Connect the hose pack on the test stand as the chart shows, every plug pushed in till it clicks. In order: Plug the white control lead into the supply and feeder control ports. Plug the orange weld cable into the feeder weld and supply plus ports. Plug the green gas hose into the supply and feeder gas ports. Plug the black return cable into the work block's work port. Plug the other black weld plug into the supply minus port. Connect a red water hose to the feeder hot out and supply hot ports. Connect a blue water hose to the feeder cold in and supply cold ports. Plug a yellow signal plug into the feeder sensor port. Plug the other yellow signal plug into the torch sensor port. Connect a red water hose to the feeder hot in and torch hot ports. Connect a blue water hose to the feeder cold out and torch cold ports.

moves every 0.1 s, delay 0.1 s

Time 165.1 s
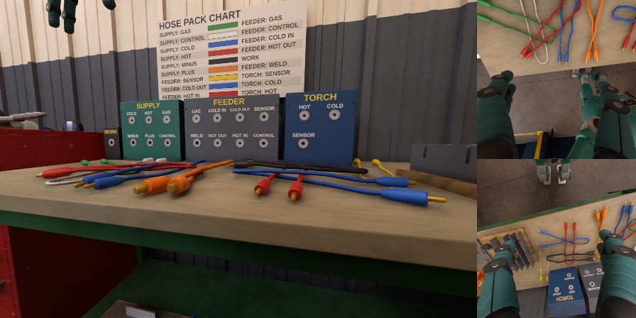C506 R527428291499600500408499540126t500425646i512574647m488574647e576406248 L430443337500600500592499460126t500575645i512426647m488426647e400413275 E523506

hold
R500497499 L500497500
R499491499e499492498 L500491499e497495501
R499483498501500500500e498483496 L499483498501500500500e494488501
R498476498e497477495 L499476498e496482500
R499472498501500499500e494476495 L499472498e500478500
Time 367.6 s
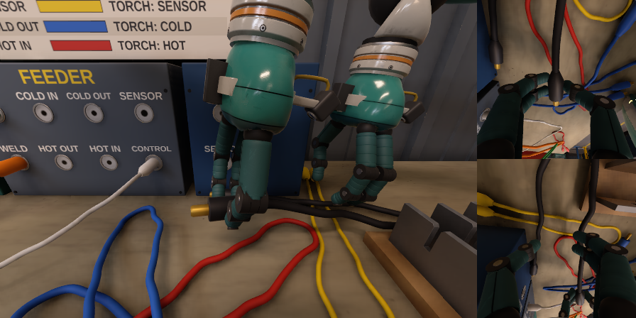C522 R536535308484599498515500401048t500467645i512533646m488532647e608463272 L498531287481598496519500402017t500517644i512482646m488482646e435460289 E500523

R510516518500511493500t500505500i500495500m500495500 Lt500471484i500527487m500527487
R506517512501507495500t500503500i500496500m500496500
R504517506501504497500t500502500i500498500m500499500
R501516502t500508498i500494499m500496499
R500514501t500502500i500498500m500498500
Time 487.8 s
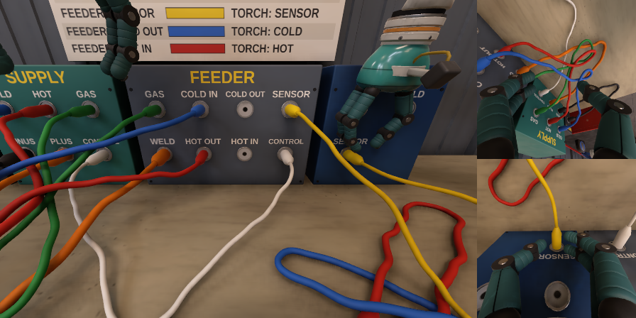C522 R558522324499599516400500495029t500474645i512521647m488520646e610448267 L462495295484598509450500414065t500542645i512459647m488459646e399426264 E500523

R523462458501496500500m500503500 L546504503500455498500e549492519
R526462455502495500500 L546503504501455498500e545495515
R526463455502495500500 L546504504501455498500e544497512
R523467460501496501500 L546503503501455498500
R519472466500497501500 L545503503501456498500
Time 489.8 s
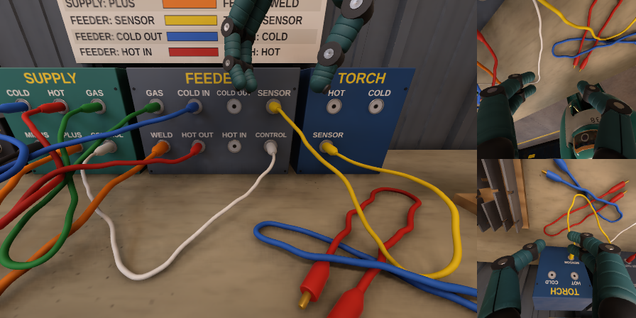C522 R576493292497598521401500484033t500474645i512525647m488525646e630439232 L510499298492599489579500439065t500542645i512459647m488459646e447424279 E500523

B450478500
B457481500
B467486500
B481492500
hold
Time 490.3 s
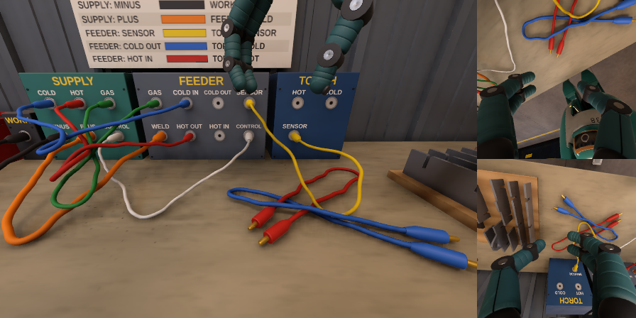C522 R576493292496598521401500484033t500474645i512525647m488525646e630440231 L510499298491599489579500439065t500542645i512459647m488459646e447424278 E500523

hold
hold
L500500500
hold
hold
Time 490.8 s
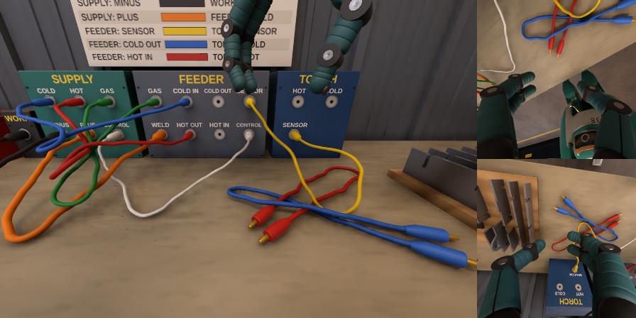C522 R576493292497598521401500484033t500474645i512525647m488525646e631439229 L510499298492599489579500439065t500542645i512459647m488459646e448424276 E500523

hold
hold
hold
hold
L500509500500501500500t500499500i500501500m500501500
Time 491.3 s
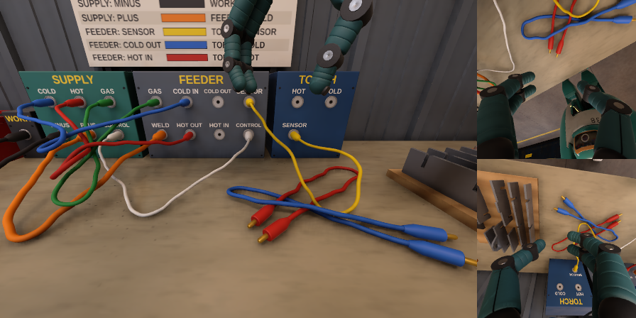C522 R576493292497598521401500484033t500474645i512525647m488525646e631439229 L510499298492599489579500439065t500542645i512459647m488459646e448424277 E500523

L500519502500503500500
L500530503501504500500
L500537503501505499500
L500542502501506499500e503518509
L500544503502507499500e505519508
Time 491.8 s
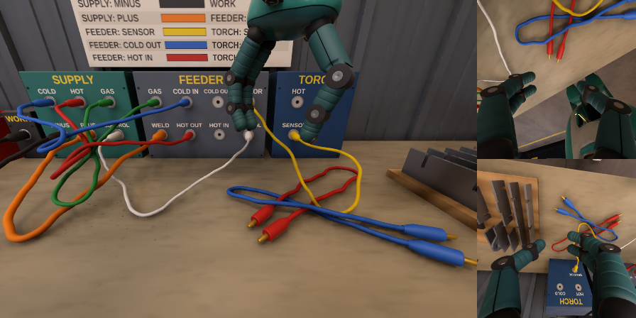C522 R576493292497598521401500484033t500474645i512525647m488525646e631439229 L510513299492599490575500433064t500541645i512460647m488460646e449430280 E500523

L500543503502507499500e505520508
L500539503501506499500e504520507
L500532502500504499500
L500521502501503499500
L500511501
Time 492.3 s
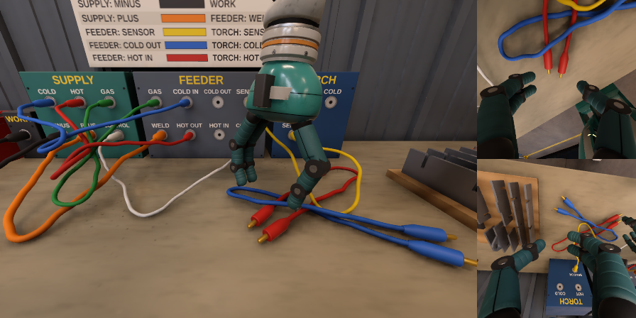C522 R576493292497598521401500484033t500474645i512525647m488525646e631440229 L510534301492599492567500426064t500541645i512460647m488460646e452440284 E500523

hold
hold
L499508499501500499500
L498517499503500497500
L498523499504500496500
